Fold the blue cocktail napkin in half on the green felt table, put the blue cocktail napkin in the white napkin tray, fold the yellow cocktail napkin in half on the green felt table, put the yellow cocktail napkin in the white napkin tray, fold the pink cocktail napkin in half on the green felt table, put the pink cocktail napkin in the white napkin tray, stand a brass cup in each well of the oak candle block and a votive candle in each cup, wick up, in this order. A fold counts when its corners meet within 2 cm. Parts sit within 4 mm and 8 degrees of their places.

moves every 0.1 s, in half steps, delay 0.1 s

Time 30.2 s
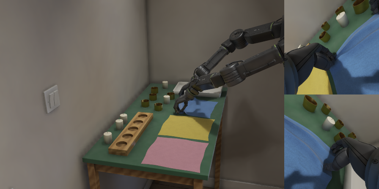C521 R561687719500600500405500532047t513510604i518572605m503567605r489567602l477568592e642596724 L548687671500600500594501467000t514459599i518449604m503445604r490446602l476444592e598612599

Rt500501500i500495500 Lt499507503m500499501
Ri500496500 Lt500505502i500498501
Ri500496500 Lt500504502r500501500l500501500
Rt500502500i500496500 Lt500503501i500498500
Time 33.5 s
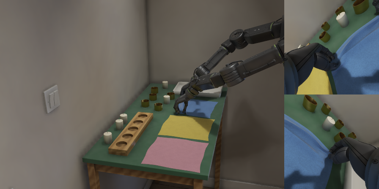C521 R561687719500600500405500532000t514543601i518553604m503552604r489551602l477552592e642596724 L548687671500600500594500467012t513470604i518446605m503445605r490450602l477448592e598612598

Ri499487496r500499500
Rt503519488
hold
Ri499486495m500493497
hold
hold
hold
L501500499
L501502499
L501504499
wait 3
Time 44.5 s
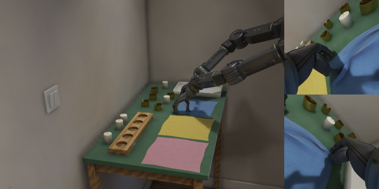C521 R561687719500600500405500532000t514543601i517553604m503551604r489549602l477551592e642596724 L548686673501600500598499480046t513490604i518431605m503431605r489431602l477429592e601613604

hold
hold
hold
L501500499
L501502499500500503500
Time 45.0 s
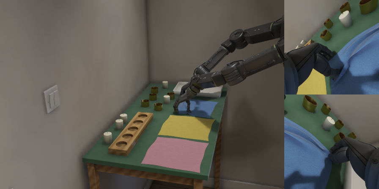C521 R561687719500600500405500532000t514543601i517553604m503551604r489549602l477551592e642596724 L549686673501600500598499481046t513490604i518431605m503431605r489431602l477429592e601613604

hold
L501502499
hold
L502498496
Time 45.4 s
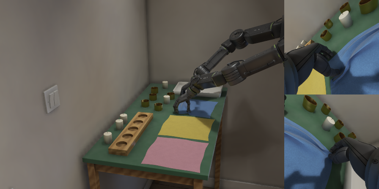C521 R561687719500600500405500532000t514543601i517553604m503551604r489549602l477551592e642596724 L549687673500600500598500481047t512491604i518431605m503431605r489431602l477429592e602613605

L502498496500500500500
hold
Rt503520488 Lt500500501
hold
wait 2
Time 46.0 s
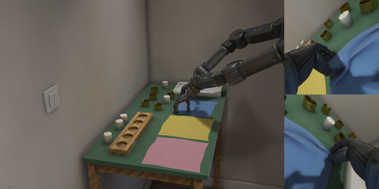C521 R561687719500600500405500532000t514543601i517553604m503551604r489549602l477551592e642596724 L549686673500600500598500481047t513490605i518431605m503431605r489431602l477429592e602613605

hold
L503502497
Rm501493498 Lt500500499
hold
Rm501493497 L502504496
Ri500485495
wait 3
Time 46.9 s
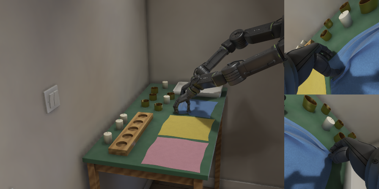C521 R561687719500600500405500532000t514543601i518553605m503550604r489549602l477551592e642596724 L549687673500600500598500481047t513490604i518431605m503431605r489431602l477429592e602613605

L501502499500500500500
L501502499500500497500t499500501
L500502497499500496500
hold
L503504497
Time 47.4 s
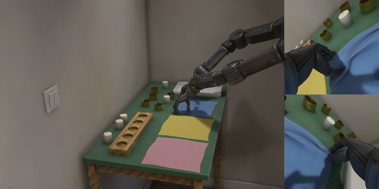C521 R561687719500600500405500532000t514543601i519553605m503550604r489549602l477551592e642596724 L549687673502600499598498481047t513490605i518431605m503432605r489431602l477429592e602613605

L503504497
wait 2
Lt500497499i500505500m500504500r500505500l500505500
Lt500496499m500505500
Lt500495500r500505500l500505500
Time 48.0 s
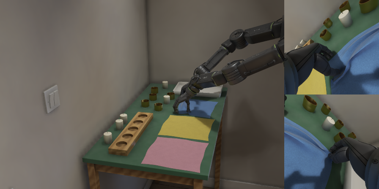C521 R561687719500600500405500532000t514543601i519553605m503550604r489549602l477551592e642596724 L549687673502600499598498481045t513490605i518432605m503432605r489433602l477432592e602613606

Lt500496500i500505500m500505500r500505500l500505500
L504502496t500496500i500505500m500505500r500505500l500505500
Lt500496500m500505500r500505500l500505500
Lt500496500m500505500r500506500l500505500
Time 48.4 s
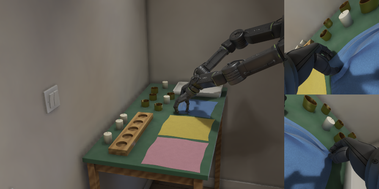C521 R561687719500600500405500532000t514543601i519553605m503550604r489549602l477551592e642596724 L548687673501600499598498481036t513485604i518432605m503439605r489439602l476438592e602613606

Lt500496500m500505500r500506500l500505500
L504504496t500496500m500505500r500506500l500505500
Lt500496500i500501500m500505500r500506500l501505500
Lt500496500m500505500r500506500l501505500
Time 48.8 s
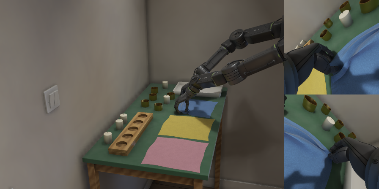C521 R561687719500600500405500532000t514543601i519553605m503550604r489549602l477551592e642596724 L548687673501600499598498481029t513480604i518433605m503445605r489446602l476444592e602613606

Lt500495500m500505500r500506500l500505500
Lt500495500i500501500m500505500r500506500l500505500
L503504497t500494500i500501500m500505500r500506500l500505500
Lt500493500i500501500m500505500r500506500l500505500
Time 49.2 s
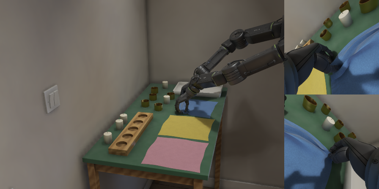C521 R561687719500600500405500532000t514543601i519553605m503550604r489549602l477551592e642596724 L549687673502600499598498481025t513479605i518431605m503451605r489454603l477450592e602613606

Lt500497499m500505500r500506499l500505500
L500502497m500505500r500505499l500505500
Lm500505500l500505500
Li500499500m500505500l500505500
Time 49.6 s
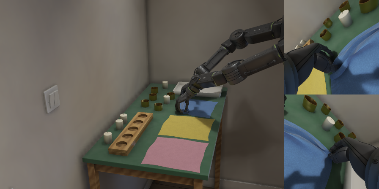C521 R561687719500600500405500532000t514543601i519553605m503550604r489549602l477551592e642597724 L549687673502600499598498481019t513476605i518432605m503457605r489461602l476456592e602613606

L503504497t500495499i500502500m500501499r500490500l500497500
Lt501483495i499509499m500503497l501491500
Lt503473489i499515498m501506496
Lt503473487i499518497m501507496
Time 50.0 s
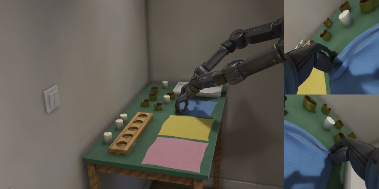C521 R561687719500600500405500532000t514543601i519553605m503550604r489549602l477551592e642596724 L548687673502600499598498481007t513467602i518434605m503460604r489453602l477453592e602613606

Li500516496m501508496r500501500l500499500
Lt500489494i500511497m500508496r500503500l500502500
Li500511497l500503500
Lm500507497
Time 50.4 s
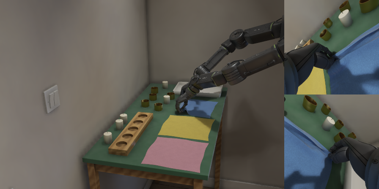C521 R561687719500600500405500532000t514543601i519553605m503550604r489549602l477551592e642596724 L548687673502600499598498481000t517452596i517442604m504463603r489453602l477451592e602613606

L504504496t499491495i500512497m500507497r500501500
Ll500501500
Lt499490495i500513497r500501500l500501500
Lr500502500
Ll500501500
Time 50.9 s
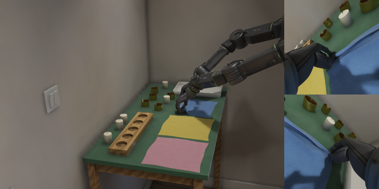C521 R561687719500600500405500532000t514543601i519553605m503550604r489549602l477551592e642596724 L549687673502600499598498481000t518451597i518442604m504466603r489455602l477454592e602613606

Lt499490494i499514496l500501500
hold
R501498499
R501494499 L503500497
R503490497 L504494496501502499500
R504482496 L504486496501504499500
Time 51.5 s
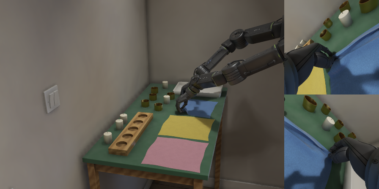C521 R561686719500600500405500532000t514544601i519553605m504550604r489549602l477551592e642596724 L549687673502600499598498481000t518451597i517442605m504466603r489457602l477455592e602613606

R506472495l500499500 L504474496
R507466496 L505466493500504500500
R507464496 L505464493501506501500
R507468496 L505466493
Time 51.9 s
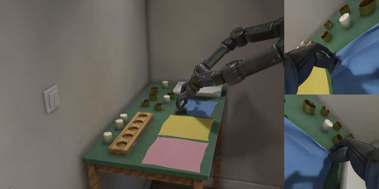C521 R561682719500600500405500532000t514544601i519553605m504550604r489549602l477550592e643594726 L549683673502600500598498479000t518451597i517442605m504466602r489457602l477455592e600612602

R507470496500502500500 L503470494501506501500
R504476496 L502474496
R504480496 L503480497
L503486497
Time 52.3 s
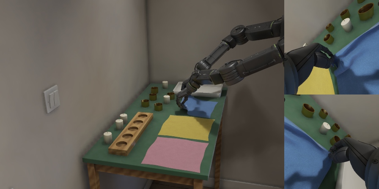C521 R562678718500600500405500533000t514544601i519553605m504550604r489549602l477550592e644591729 L549679673501600500597499476000t518451597i517442605m504466602r489457602l477455592e597610599

hold
hold
hold
hold
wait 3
